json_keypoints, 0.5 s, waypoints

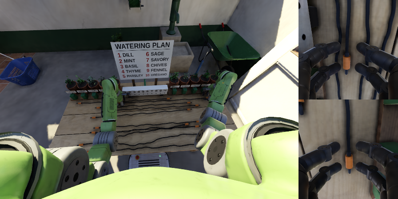R 537 -515 35, 10 0 -99, 99 -1 10, 22, tips 18 -19 147, 18 19 146, -18 19 146, -18 -19 146. L 530 195 35, 14 -4 -99, -99 -1 -14, 22, tips 18 19 146, 18 -19 146, -18 -19 146, -18 19 147. Base. Camera 102 -5 741, 53 -3 -85, -6 -100 0
{"right": {"points": [524.4, -514.9, 154.0, 515.9, -514.9, 32.5, 557.4, -515.2, 36.7], "thumb": [18.4, -18.8, 146.6], "index": [18.4, 18.9, 146.4], "middle": [-18.4, 18.9, 146.4], "ring": [-18.4, -18.9, 146.4]}, "left": {"points": [513.1, 199.6, 154.1, 509.0, 195.0, 32.4, 550.6, 195.3, 38.3], "thumb": [18.4, 19.1, 146.5], "index": [18.4, -18.9, 146.3], "middle": [-18.4, -18.9, 146.3], "ring": [-18.4, 18.9, 146.6]}, "base": [0.0, 0.0, 0.000]}

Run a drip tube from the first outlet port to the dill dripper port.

{"right": {"points": [526.5, -516.5, 135.2, 518.8, -516.6, 13.7, 560.6, -516.5, 18.2], "thumb": [18.4, -19.2, 146.9], "index": [18.4, 19.3, 146.7], "middle": [-18.4, 19.3, 146.7], "ring": [-18.4, -19.3, 146.7]}, "left": {"points": [516.7, 200.2, 136.4, 513.4, 194.7, 14.7, 555.2, 195.0, 20.9], "thumb": [18.4, 19.1, 146.2], "index": [18.4, -19.3, 146.4], "middle": [-18.4, -19.3, 146.4], "ring": [-18.4, 19.4, 146.4]}}
